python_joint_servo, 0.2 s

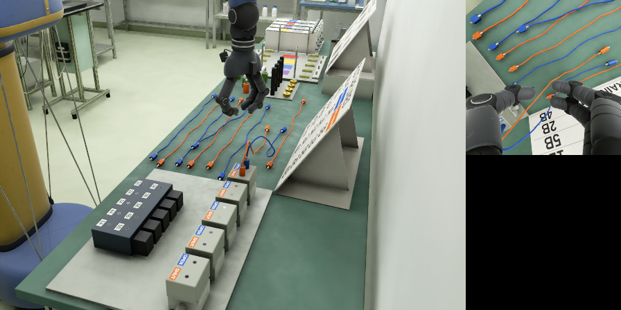R joints 95 24 -113 72 -71 10 85, 929 -178 149, 1 0 -100, 59 81 1, 25, tips 0 -24 159, 15 23 161, -15 22 160. Torso joints 847. Camera 1176 -1233 622, -22 84 -49, 97 26 2
arm.servo_j([1.661, 0.417, -1.966, 1.264, -1.245, 0.173, 1.489])
arm.gripper.move(0.025)
arm.move_thumb(0.000, -0.024, 0.159)
arm.move_index(0.015, 0.023, 0.161)
arm.move_middle(-0.015, 0.022, 0.160)
torso.move(0.847)

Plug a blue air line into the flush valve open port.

arm.servo_j([1.630, 0.475, -1.942, 1.277, -1.249, 0.137, 1.828])
arm.gripper.move(0.024)
arm.move_index(0.015, 0.023, 0.160)
arm.move_middle(-0.015, 0.023, 0.160)
torso.move(0.853)
